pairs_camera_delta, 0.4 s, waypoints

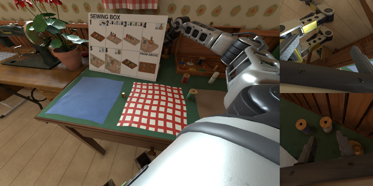R 130 -323 652, -35 7 93, 86 -36 35, 42. L -360 254 49, 35 54 77, -37 -67 64, 110. Base. Head -35 46. Camera 1105, 0 -69 -72

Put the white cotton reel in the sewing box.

R: position x=-15 y=-15 z=+22 rotation rx=+0.7 ry=+3.1 rz=+3.3 | L: position x=+1 y=+1 z=+0 | base forward=+0 left=+0 turn_left=+0.0
